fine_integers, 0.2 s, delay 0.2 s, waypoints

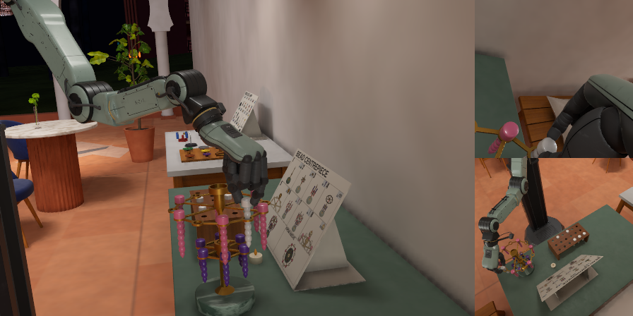R 574 -529 292, 1 -2 -100, 70 -72 2, 8, tips 20 37 149, 21 75 150, 8 53 77, -13 51 69. Camera 400 -1418 594, 17 96 -23, 98 -19 -5
57415,-52851,29179,28925,11727,96,753,1980,3732,14853,2111,7466,14995,844,5323,7745,-1344,5090,6891

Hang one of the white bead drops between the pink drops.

57429,-52891,26733,28902,11717,70,0,2066,4274,14744,2103,6942,14847,841,5331,7746,-1343,5145,6864
